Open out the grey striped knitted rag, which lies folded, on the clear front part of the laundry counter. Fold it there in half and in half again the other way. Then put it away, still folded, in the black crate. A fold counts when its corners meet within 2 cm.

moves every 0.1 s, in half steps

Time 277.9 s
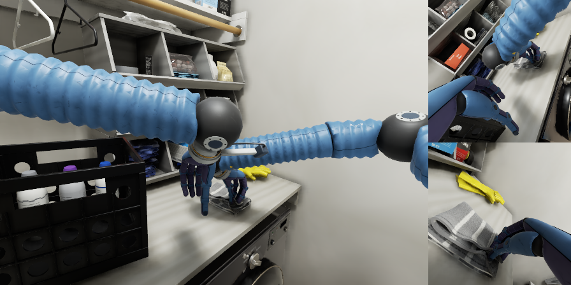C514 R521598432514598513571480567002t515534644i523550642m506551642r490546638e611521370 L494565368497600508535509407058t515495644i523423642m506422642r489422637e386496312

R505468494505500494500t503541490i496480490m500488494r500499500
R504474493504500495500m499488494r500499500
R504486495503500497500t504540490m499487494r500498499
Rt504540490i495481491m499486494
Rt504540490r500498500
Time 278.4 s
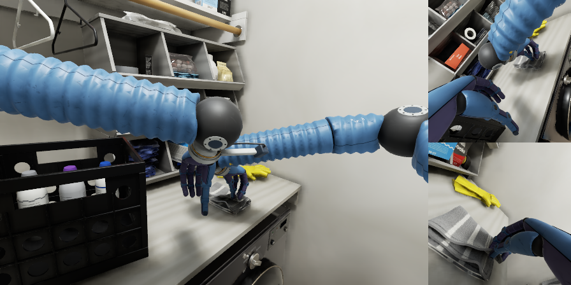C514 R522594431518597516571476567000t514537643i525547641m506552643r490544637e611518369 L494565368497600508535509407058t515495644i523423642m506422642r489422637e386496312

hold
Rt505541489i494483491m500484493r500498500
hold
Ri496482491m500483493
Ri501478488
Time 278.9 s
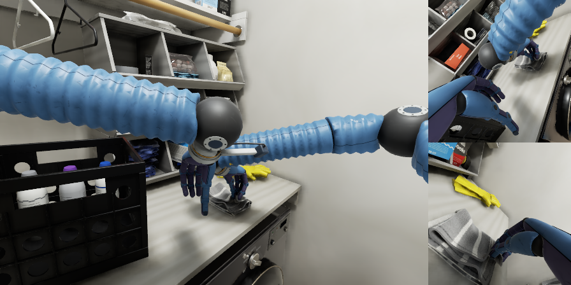C514 R522594431518597516571476567000t514539643i520548642m507552644r489543638e611518369 L494565368497600508535509407058t515495644i523423642m506422642r489422637e386496312

Rr500499500
Rt504540489i496478488m498483491
Rm498482491
R500502500503500500500
R495510503505500497500t504540489
R495516503504500495500
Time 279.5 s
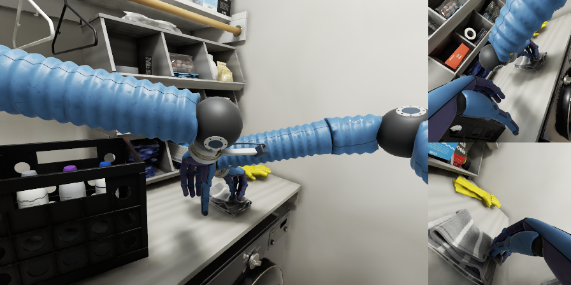C514 R522594432518597517570475566000t515540643i523547642m508551644r489542638e609518369 L494565368497600508535509407058t515495644i523423642m506422642r489422637e386496312

R494516501503500497500
R497510500
hold
R503498497i495478489
hold
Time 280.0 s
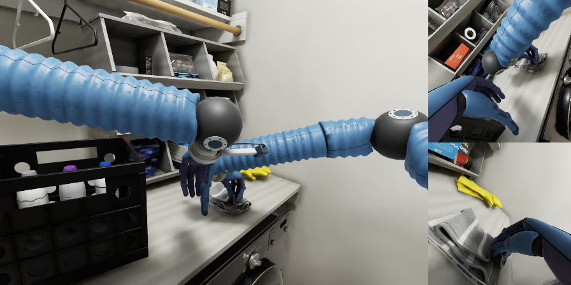C514 R520598433520596519570473566000t515540643i523547642m509551644r489542638e607520370 L494565368497600508535509407058t515495644i523423642m506422642r489422637e386496312

hold
hold
R500496497496500505500t503539490i495479489m497484492r500501500
R500494497492500509500t502522497i498491494m497494495r500509501
R503494497491500511500t500491502i500511499m498510498r500521501
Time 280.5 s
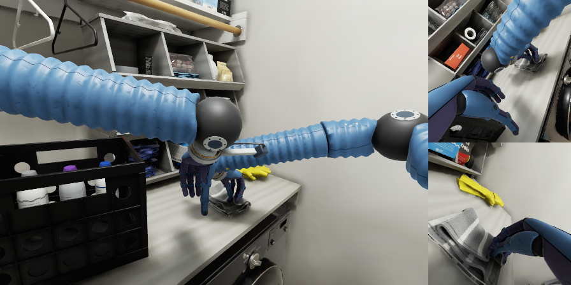C514 R519598432516597515571478567000t515541644i524549643m507553645r489547638e608520370 L494565368497600508535509407058t515495644i523423642m506422642r489422637e386496312

R502494494490500512500t499472501i500519499m499521499r500523500
R501494496488500511500t501467500i499521499m500518498r500515499
R500494497488500511500r500511499
R499494494491500511500t500493499i499507500m500502499r500507500
R499494494491500511500
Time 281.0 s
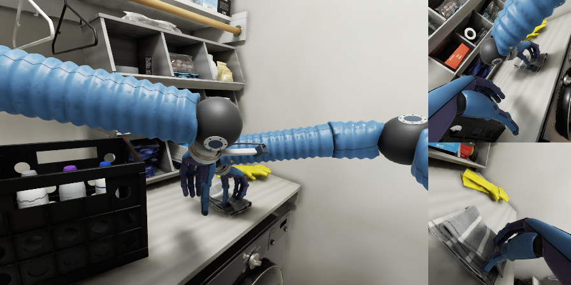C514 R519597431506600506572491568048t515510644i523573642m506573642r489571638e613523371 L494565368497600508535509407058t515495644i523423642m506422642r489422637e386496312

R499492494490500512500i500499500r500502500
R501492496490500512500
R501492496490500510500
R501492496490500510500
R501492496490500512500
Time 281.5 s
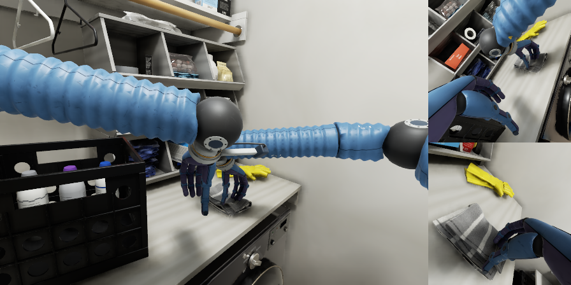C514 R518596430497600496573505569047t515510644i523572642m506572642r489572638e617525371 L494565368497600508535509407058t515495644i523423642m506422642r489422637e386496312

R501492496491500511500
R499492494495500506500
R498494493497500503500
hold
R499492494
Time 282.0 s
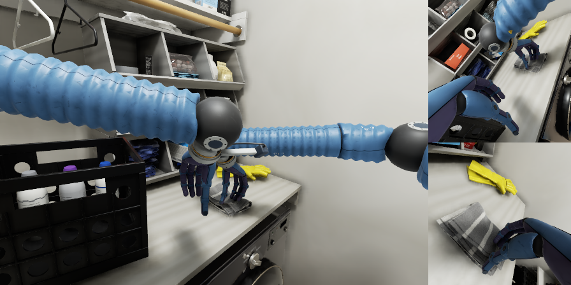C514 R517595429492599493572511568047t515510644i523572642m506572642r489572638e619527371 L494565368497600508535509407058t515495644i523423642m506422642r489422637e385496312

R495484491
R490474490501500498500
R489462494503500497500
R493456502505500494500
R498456506508500494500
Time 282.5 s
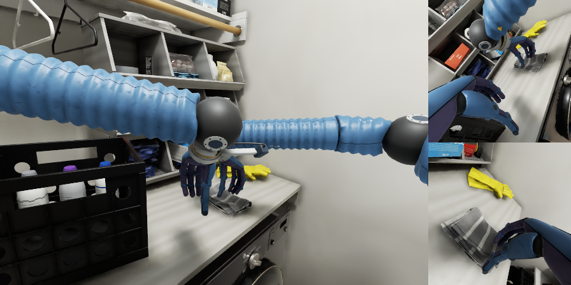C514 R514588429495600495573507569047t515510644i523572642m506572642r489572638e616523370 L494565368497600508535509407058t515495644i523423642m506422642r489422637e385496312

R499462507507500495500
R499474504
R502488501501500498500
hold
hold
hold
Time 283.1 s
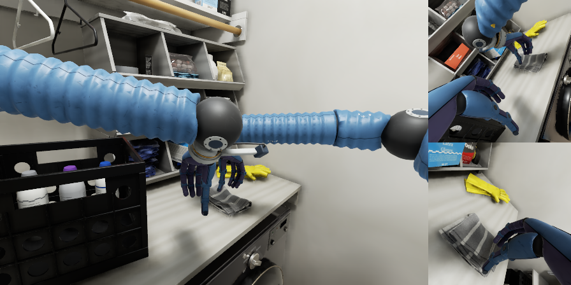C514 R514584430497600498573504569047t515510644i523572642m506572642r489572638e614519369 L494565368497600508535509407058t515495644i523423642m506422642r489422637e386496312

R487500510496500505500
R471504526494500508500
R462510536491500511500
R460512539491500511500
R462514536494500508500
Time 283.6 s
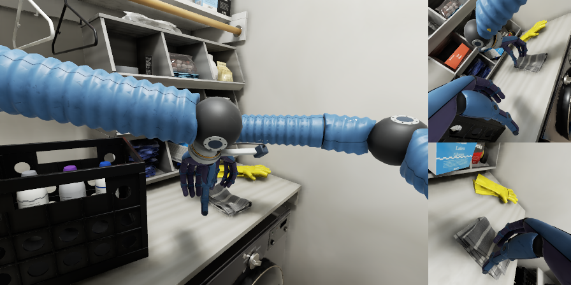C514 R506586437491599491572513568047t515510644i523572642m506572642r489572638e606525371 L494565368497600508535509407058t515495644i523423642m506422642r489422637e385496312

R466514529495500506500
R474512522 L504496495
R480510518499500504500
R490506510
hold
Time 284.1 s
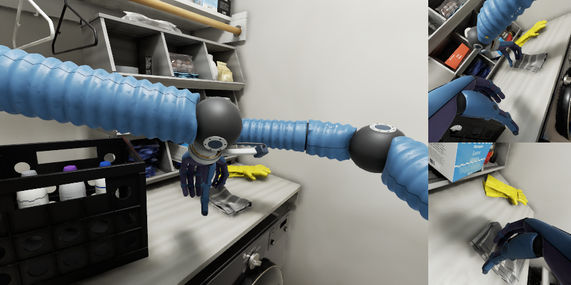C514 R499590443487598488572517568047t515510644i523572642m506572642r489572638e598529372 L494565368497600508535509407058t515495644i523423642m506422642r489422637e386495312

hold
hold
R497510495
R492526494
R492530494
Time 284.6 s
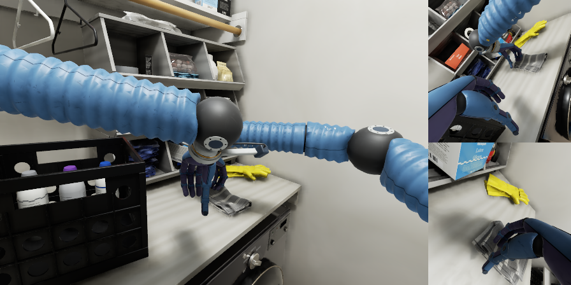C514 R498593443487598488571517568047t515510644i523572642m506572642r489572638e597531373 L494565368497600508535509407058t515495644i523423642m506422642r489422637e386496312

R497522497
R497514500e486530504
R495508503e476534507
R489502504e473534504
R486496507e469528503
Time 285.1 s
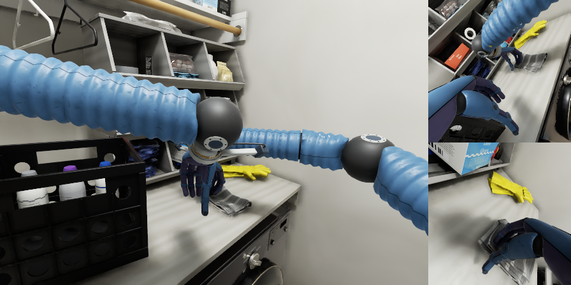C514 R495597444487599488572517568046t515510644i523571642m506572642r489572638e595536374 L494565368497600508535509407058t515495644i523423642m506422642r489422637e386496312

R485498506
R486496504500500500500
R493496502
hold
hold
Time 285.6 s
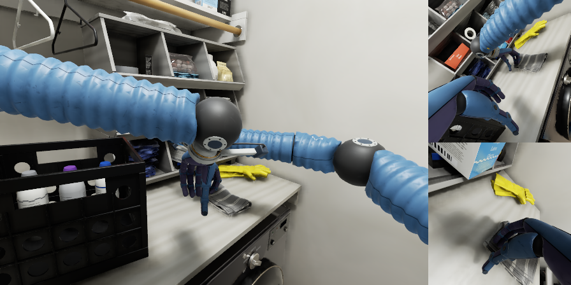C514 R492597446488598488572517568047t515510644i523572642m506572642r489572638e591538374 L494565368497600508535509407058t515495644i523423642m506422642r489422637e386495312

hold
hold
R497496500
R490498502
R487498503
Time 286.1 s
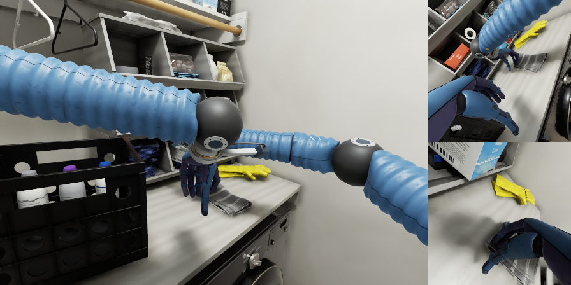C514 R491598446487598488572517568047t515510644i523572642m506572642r489572638e589538373 L494565368497600508535509407058t515495644i523423642m506422642r489422637e386496312

R489498504
R496496502
hold
hold
hold
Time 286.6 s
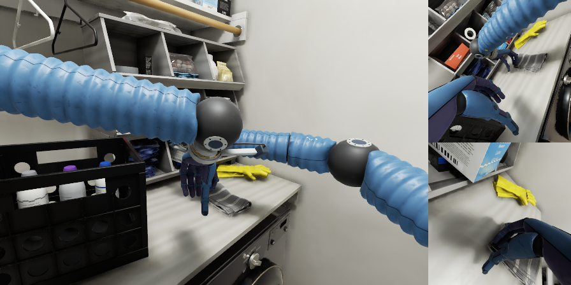C514 R490598447487598488572517568047t515510644i523572642m506572642r489572638e587539373 L494565368497600508534509407058t515495644i523423642m506422642r489422637e386495312

hold
R504478495t500497500i500504500m500504500r500504500
R508462494t500493499i500507500m500507500r500507500
R520456488503506497500t500490499i500510500m500510500r500510500
R536464481505512494500t500490498i500510500m500510500r500510500
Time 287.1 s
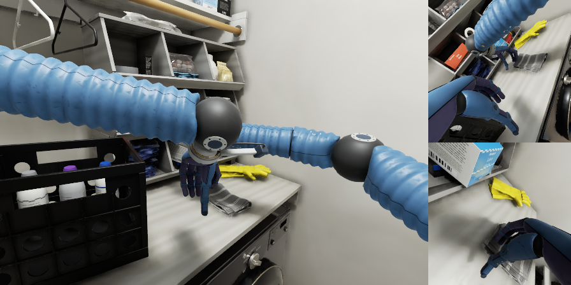C514 R492591446489599490574515566063t515502643i523580642m506581642r489581638e589535373 L494565368497600508535509407058t515495644i523423642m506422642r489422637e386495312

R556472473509520489500
R568478468510524485500
R573484464510528485500e529460493
R572490463510528485500e520438485
R565494465506526487500e511430480
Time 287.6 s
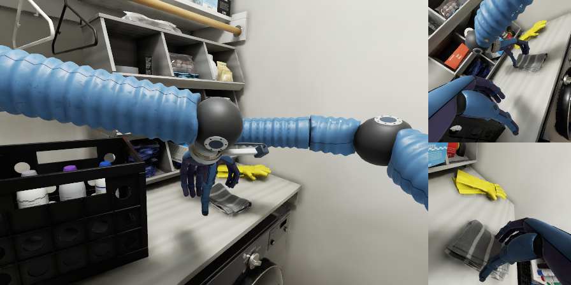C514 R510588438500600500588500548072t515499642i523585642m506586642r489586638e599524371 L494565368497600508535509407058t515495644i523423642m506422642r489422637e386496312

R554502466503522490500e501436480
R548512467504522493500e505462488
R544520466502520494500e504478493
R536522472500516497500e498482493
R525516479500512497500e494488495
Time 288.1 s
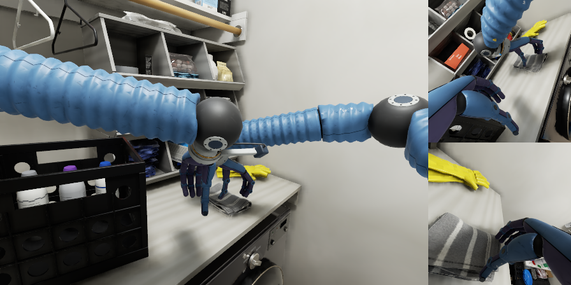C514 R521593431505600502595495532072t515499642i523585642m506586642r489586638e603512367 L494565368497600508534509407058t515495644i523423642m506422642r489422637e386496312

R514506486
hold
hold
hold
hold
R503504497
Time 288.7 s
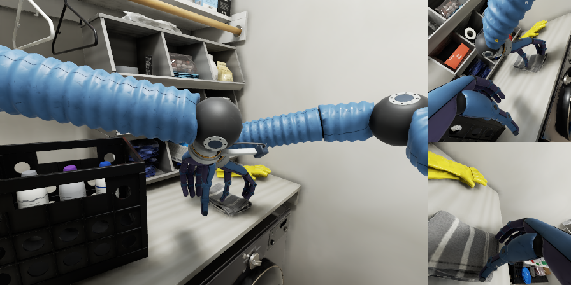C514 R522594430506600502595494531072t515499642i523585642m506586642r489586638e603511367 L494565368497600508535509407058t515495644i523423642m506422642r489422637e386496312

R501514496501500498500
R501518496
R500518497500500497500
R501516498500500497500
R501516496
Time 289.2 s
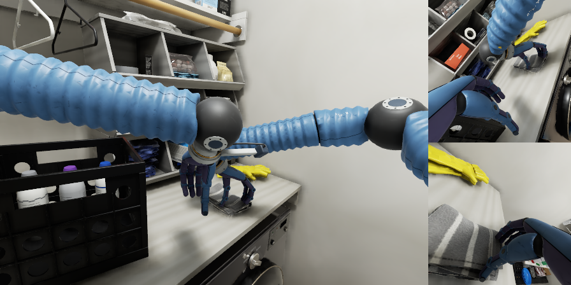C514 R521599430508600502595492531072t515499642i523585642m506586642r489586638e601514368 L494565368497600508535509407058t515495644i523423642m506422642r489422637e386496312

R503508497
hold
Rt500498500
hold
Rt500498500
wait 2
R500498497501500498500t500502500i500496500m500496500r500496500
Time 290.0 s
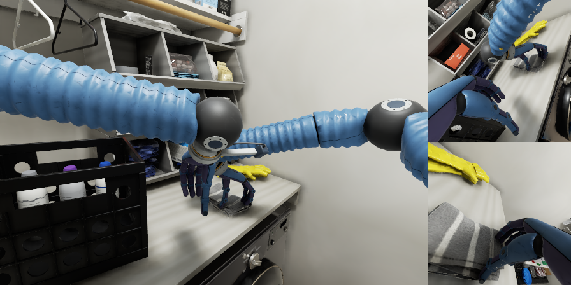C514 R521600430508600502595492531074t515496642i523585642m506586642r489586638e601514368 L494565368497600508535509407058t515495644i523423642m506422642r489422637e386496312

R498498496t500506501i500493500m500493500r500493500
R497496495501500498500t500509501i500490500m500490500r500490500
R494496495t500510501i500495500m500495500r500495500
R494498495t500505501i500495500m500496500r500496500
R497498495501500498500t500501500i500499500m500499500r500498500
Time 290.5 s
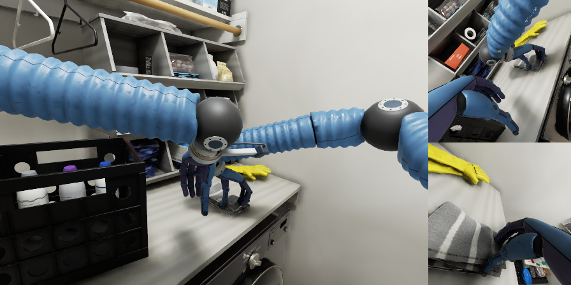C514 R520600429509600503595491531055t515507644i523577642m506577642r489577638e599514368 L494565368497600508535509407058t515495644i523423642m506422642r489422637e386496312

R497496495t500512502i500492499m500494499r500494500
R495496496t501525502i499486497m500492498r500494500
Rt501525502i499486497m500492498r500495500
R503498497t501513500i499491499m500493499r500494500
Rt500503499i500495500m500494500r500492500
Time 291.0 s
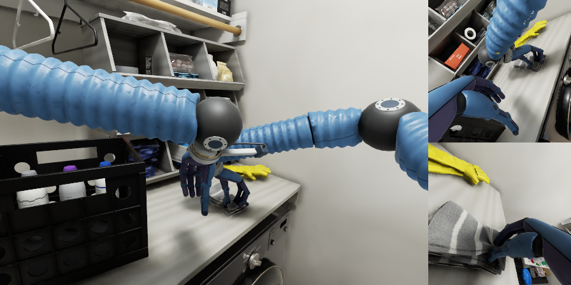C514 R518600429510599503595490531021t515529646i522563640m506567640r489569638e598514368 L494565368497600508535509407058t515495644i523423642m506422642r489422637e386496312

Rt500498499i500497501m500495501r500491500
Rt500498500m500496501r500492500
Rt500498500i500498501m500496501r500494500
Rt500498500r500495500
Rt500498500i501499501
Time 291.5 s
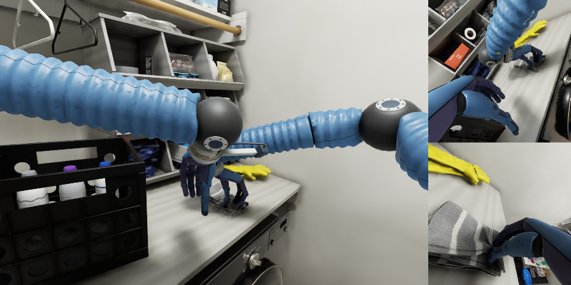C514 R519600429510599503595490531019t515526645i522560641m506560642r489557638e598514368 L494565368497600508535509407058t515495644i523423642m506422642r489422637e386496312

hold
Rt500498499r500499500
hold
R500496497499500502500t500498500i500501500r500501500
R498494496499500504500t500492500i500507501m500507501r500509501
R495494496498500506500t500482499i500517501m500518501r500519501
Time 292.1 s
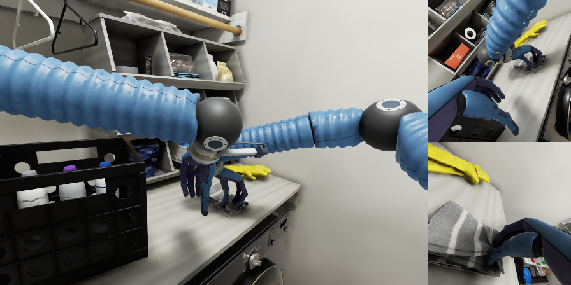C514 R518600429508600503595492531029t515520645i523564643m506563643r489560638e598514368 L494565368497600508535509407058t515495644i523423642m506422642r489422637e386496312

R497494495498500506500t500478498i500521500m500521500r500522500
R497496495498500506500t500483498i500518499m500516499
R497496495499500507500i500512499r500511499
R495496496499500507500i500507499
R497494497499500504500
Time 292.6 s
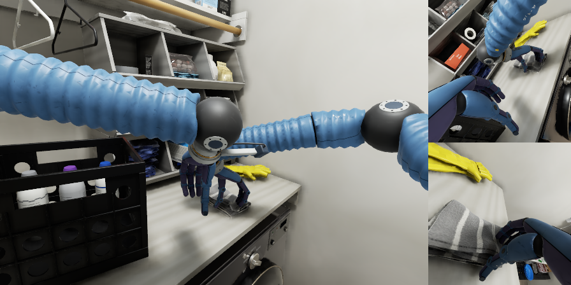C514 R516600428503600501595497531071t515500643i523587642m506583642r489583638e600515368 L494565368497600508535509407058t515495644i523423642m506422642r489422637e386496312

R497494497497500503500
R497496495i500500501
R497496495500500503500i500497501
R498496496500500503500i500495500
R498496496i500495500
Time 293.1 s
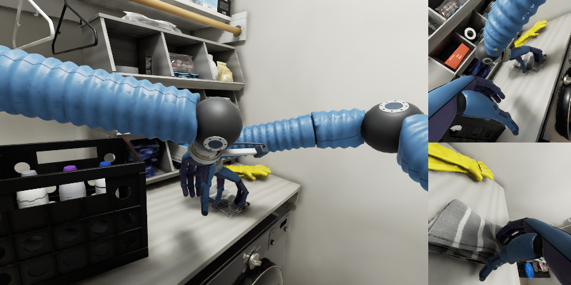C514 R515599427501600500595499531070t515499643i523584642m506583642r489583638e600516368 L494565368497600508535509407058t515495644i523423642m506422642r489422637e386496312

R498496496
Ri500497500
Ri500498500
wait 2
R507482498500498503500
R512466495499494502500
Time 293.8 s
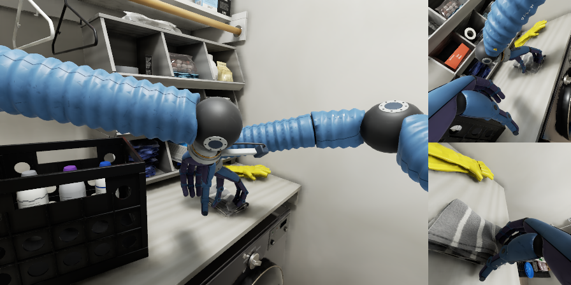C514 R514598427500600500595500531068t515499643i523582642m506583642r489583638e600515368 L494565368497600508535509407058t515495644i523423642m506422642r489422637e386496312

R521458494500490500500i500501500
R526462490500486500500
R530464489500484500500
R530464491500484500500
R528470492500486500500
